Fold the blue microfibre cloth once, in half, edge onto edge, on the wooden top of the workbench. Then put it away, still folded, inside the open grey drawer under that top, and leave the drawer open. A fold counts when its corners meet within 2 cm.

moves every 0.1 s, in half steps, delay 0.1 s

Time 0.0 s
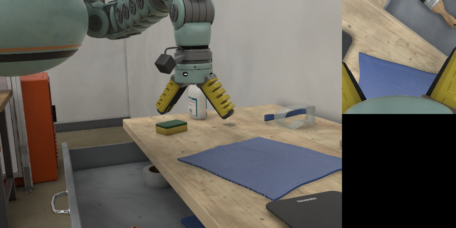C512 R507542426500600500411500546087e490487463

hold
R508516516500510500500
R519540538500524500500
R533562565500540500500
R538572579500550500500
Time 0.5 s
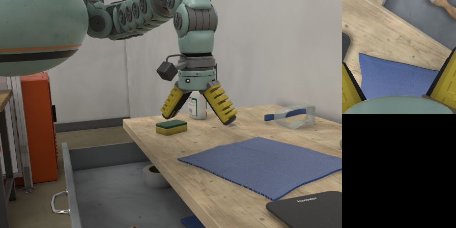C512 R511549433500600500419500559087e493491469

R544572591500556500500
R548564597498560500500
R546550593500558500500
R538532577498552500500
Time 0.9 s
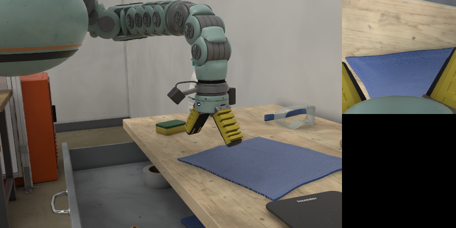C512 R520563452500600500449500586087e499497484

R533520565500546500500e517480538
R534516571500548500500e517460526
R542512585500554498500e519462528
R544514595500562500500e521480544
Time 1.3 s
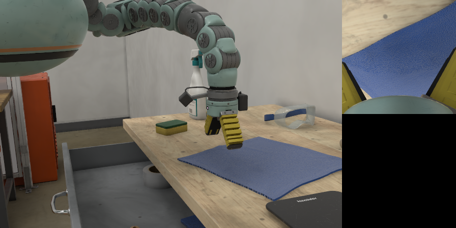C512 R527566467500600500482500598087e503492492

R544516599500568500500e525496557
R544514601500572498500e524506569
R542516605500574498500
R540520607502574500500
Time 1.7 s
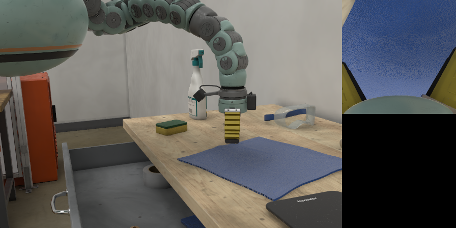C512 R536570488500600500531500595087e508493506

R536524607500572500500
R532526605500570500500
R528524599500566498500
R520520578500556498500
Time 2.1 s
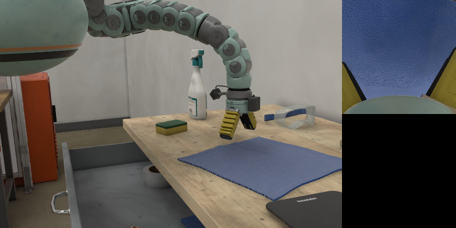C512 R543575509500600500572500569087e512499522

R513510544500532498500
R504504514500512500500
hold
hold
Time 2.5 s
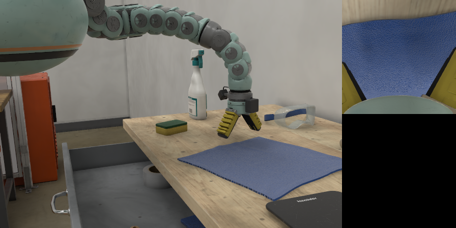C512 R544576515500600500582500558087e512501527

R498516504
R494534506
R492542506
R494538504
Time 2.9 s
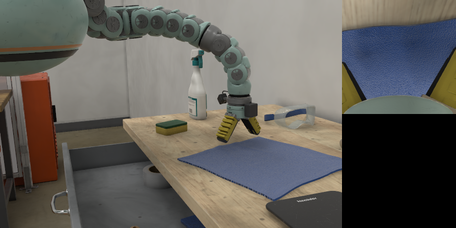C512 R543582516500600500581501558087e513504527

R498532504
R498528500
R500516500
hold
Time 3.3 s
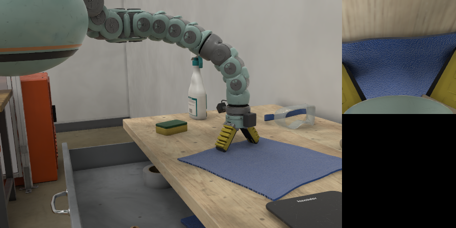C512 R543587516500600500581500558087e513508526

hold
hold
R492504516
R487504532
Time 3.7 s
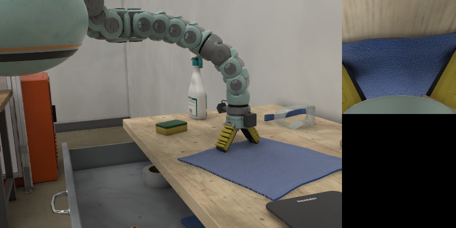C512 R543587517501600500581500558087e513508527

R481504550
R479504556
R477504561
R477504561
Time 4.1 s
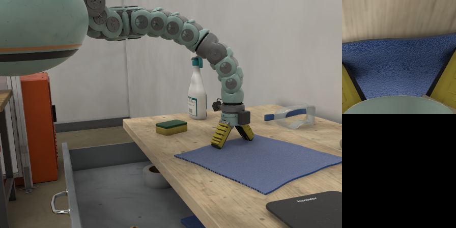C512 R540587527501600500581500558087e511506534

R477504553
R481504542
R487504526
hold
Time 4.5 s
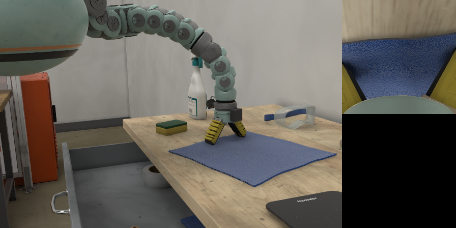C512 R537587536500600500581500558087e508505540

hold
hold
R498500500
R498486500e504482498
R498470502e504464498
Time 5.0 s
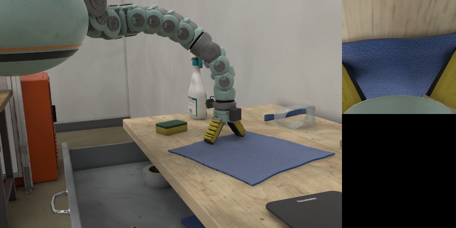C512 R536586536500600500581500558087e508504540

R502452502e500450498
R500448500e496452500
R498452500e496454500
R500460502e500460500
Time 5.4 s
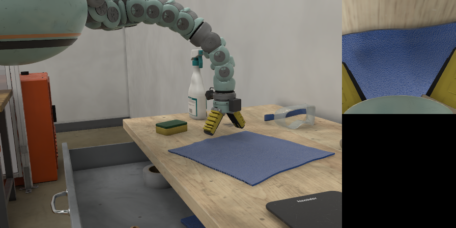C512 R536577536500600500581500558087e508494539

R500466500e500466500
R500468498e500468500
R500474500e502470500
R500484500e504480500
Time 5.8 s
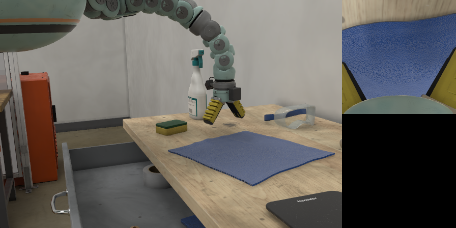C512 R536570536500600500581500558087e508487539

hold
hold
hold
hold
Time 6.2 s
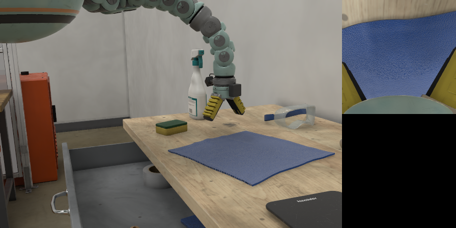C512 R536569536500600500581500558087e509486539

hold
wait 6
R502500498
R506498494498498498500
R512498486496498496500
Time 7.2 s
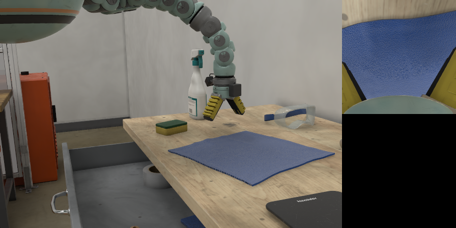C512 R537568535500600499581500558087e509486539

R518496480492496496500
R527492473488496496500
R533490467486494494500
R537488463484492492500
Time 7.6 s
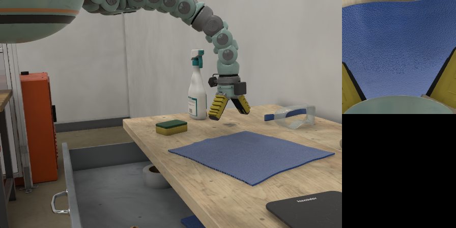C512 R542567530504600492579501561087e510487539

R541486461484490492500
R545482461482488490500
R549482461480486490500
R549482467478484489500
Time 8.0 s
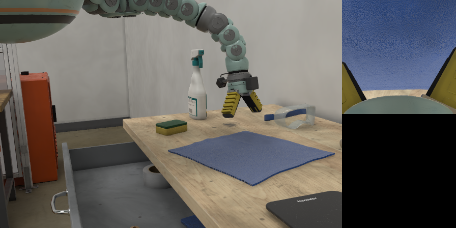C512 R550564522511598481574504567087e511490539

R553482473478482487500
R546484481478482489500
R546486489480480490500
R544488499480478492500
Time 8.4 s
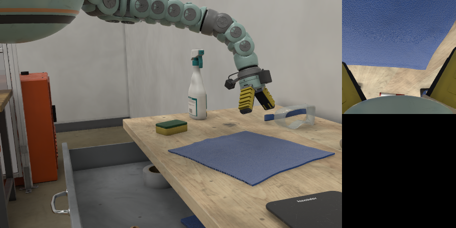C512 R561560518522593469565509575087e512495540

R538494507482476492500
R534498519486476492500e496536508
R525506525488476494500e488544504
R519508532490476494500e486546506
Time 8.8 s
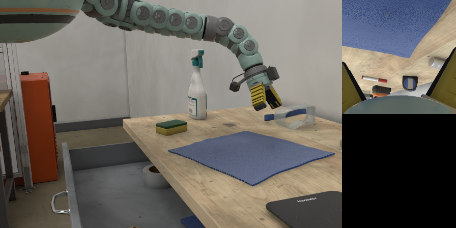C512 R568559521532588464553515584087e511502541

R509516540492476496500e482546508
R503518548496476496500e480546508
R495522548498478498500e476548503
R489522550502478498500e474544501
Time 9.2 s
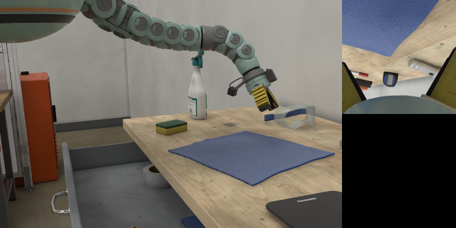C512 R568563530539586467539517591087e507511543

R483524550504480498500e470542501
R479524552506482500500e472536503
R475522547508484500500
R473518543508486500500
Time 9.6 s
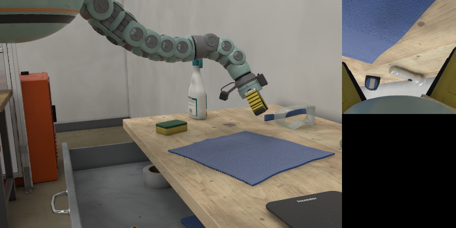C512 R564567541544587476526513596087e501519543

R471516539508488500500
R473512539510490500500
R471512533510492502500
R473508527510494500500e476520503
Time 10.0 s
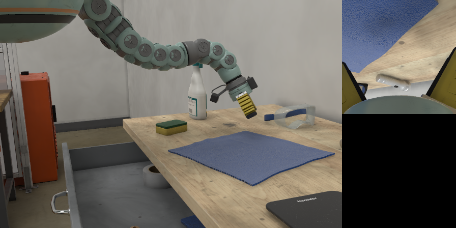C512 R558570548545588485519507598087e496524543

R477506521510496500500e478518505
R482506518508496500500
R486502514506496500500
R490502512504498500500
